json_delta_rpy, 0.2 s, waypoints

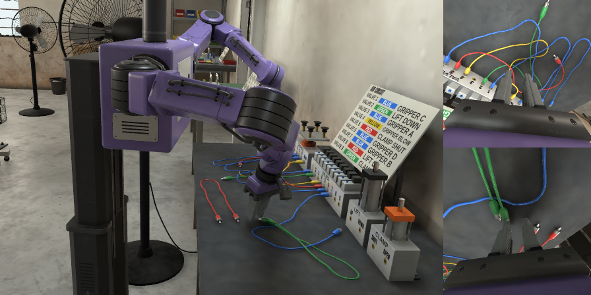R 341 -30 29, -18 20 -96, -72 -69 -1, 23. L 377 309 164, 6 4 -100, -61 80 0, 23. Base. Camera 305 -1079 541, -6 95 -30, 100 8 5

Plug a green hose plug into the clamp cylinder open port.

{"right": {"position": {"x": -5.4, "y": 5.4, "z": -1.2}, "rotation": {"roll": 0.0, "pitch": 0.2, "yaw": 0.1}}, "left": {"position": {"x": 0.3, "y": 0.5, "z": -0.2}}, "base": {"forward": -0.1, "left": 0.0, "turn_left": 0.0}}
